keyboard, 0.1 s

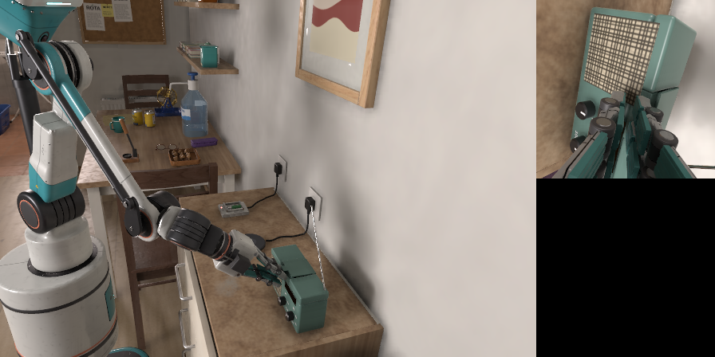R 39 586 728, 74 62 25, 59 -78 20, 10. Camera 692, 2 42 91, 100 -4 0

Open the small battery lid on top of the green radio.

> d1 r6
